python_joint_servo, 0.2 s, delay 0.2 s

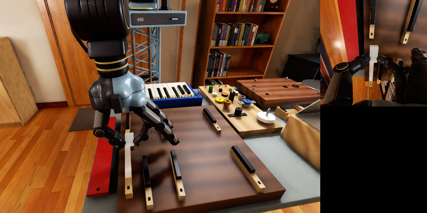R joints 29 63 8 72 -4 47 -98, 814 -320 52, 2 8 -100, 25 96 8, 17, tips 0 -21 175, 30 108 170, 0 19 177, -30 108 170. Torso joints 579. Camera 1136 -387 337, -78 37 -51, 42 91 1
arm.servo_j([0.513, 1.091, 0.148, 1.256, -0.069, 0.817, -1.709])
arm.gripper.move(0.017)
arm.move_thumb(0.000, -0.021, 0.175)
arm.move_index(0.030, 0.108, 0.170)
arm.move_middle(0.000, 0.019, 0.177)
arm.move_ring(-0.030, 0.108, 0.170)
torso.move(0.579)

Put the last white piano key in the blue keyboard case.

arm.servo_j([0.539, 0.927, 0.151, 1.545, -0.062, 0.694, -1.712])
arm.gripper.move(0.002)
arm.move_thumb(0.000, -0.011, 0.171)
arm.move_index(0.030, 0.099, 0.174)
arm.move_middle(0.000, 0.001, 0.170)
arm.move_ring(-0.030, 0.100, 0.174)
